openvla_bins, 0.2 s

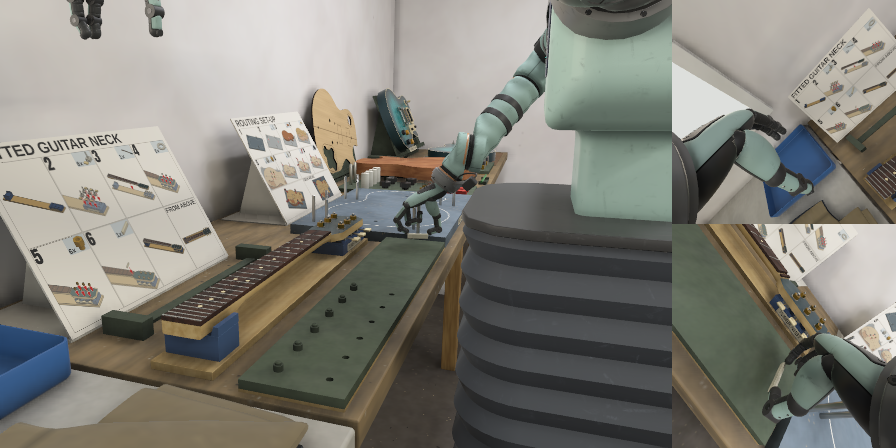R 173 24 1196, 0 97 23, -99 -4 15, 24, tips 13 14 91, 14 64 92, 5 37 53. L -226 -209 599, 0 97 24, 94 8 -32, 70, tips 12 2 105, 18 -80 105, 3 -81 105. Base. Camera 329, 0 -97 -24

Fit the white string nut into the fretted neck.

124 127 124 128 130 128 28 128 128 128 128 128 128 128 128 128 128 128 128 128 128 128 221 128 128 128 128 128 128 128 128 128 128 128 128
